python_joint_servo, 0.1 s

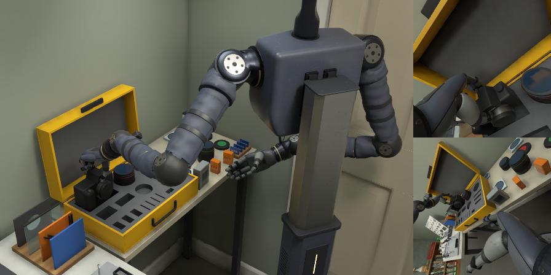R joints -19 20 -44 105 72 -38 27, 175 113 161, -51 86 -9, 78 42 -46, 96, tips 15 -12 123, 21 106 124, 4 106 125, -13 107 122, -28 104 102. L joints -47 42 31 108 19 -41 40, 308 592 165, 6 16 -99, -83 -54 -14, 50, tips 16 -13 125, 24 -78 125, 6 -78 126, -10 -43 56, -22 -42 51. Torso joints 879. Base. Camera -1264 837 1290, 79 -32 -53, -36 -93 3
right.servo_j([-0.328, 0.341, -0.767, 1.834, 1.260, -0.665, 0.464])
right.gripper.move(0.096)
right.move_thumb(0.015, -0.012, 0.123)
right.move_index(0.021, 0.106, 0.124)
right.move_middle(0.004, 0.106, 0.125)
right.move_ring(-0.013, 0.107, 0.122)
right.move_little(-0.028, 0.104, 0.102)
left.servo_j([-0.820, 0.729, 0.540, 1.888, 0.327, -0.720, 0.698])
left.gripper.move(0.050)
left.move_thumb(0.016, -0.013, 0.125)
left.move_index(0.024, -0.078, 0.125)
left.move_middle(0.006, -0.078, 0.126)
left.move_ring(-0.010, -0.043, 0.056)
left.move_little(-0.022, -0.042, 0.051)
torso.move(0.879)
base.move(0.000, 0.000, 0.000)

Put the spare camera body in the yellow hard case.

right.servo_j([-0.328, 0.343, -0.766, 1.833, 1.266, -0.665, 0.460])
left.servo_j([-0.810, 0.724, 0.530, 1.883, 0.316, -0.720, 0.697])
left.gripper.move(0.036)
left.move_thumb(0.018, -0.047, 0.117)
left.move_index(0.023, -0.063, 0.123)
left.move_middle(0.006, -0.061, 0.120)
left.move_ring(-0.011, -0.042, 0.056)
left.move_little(-0.021, -0.041, 0.051)
